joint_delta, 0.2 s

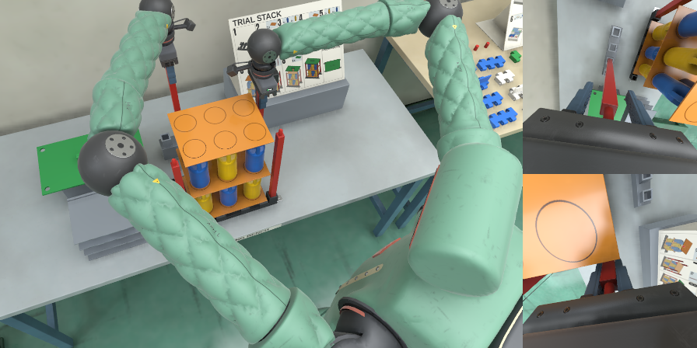R joints 104 50 -99 115 -82 88 -2, 704 -205 1078, 0 0 -100, 91 -41 0, 20. L joints 110 10 -112 64 -65 82 115, 946 -61 1122, 0 0 -100, -91 42 0, 60. Torso joints 670. Base. Camera 149 414 1997, 34 -40 -85, -71 -70 4

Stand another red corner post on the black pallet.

R496500499501495497501480 B500500500
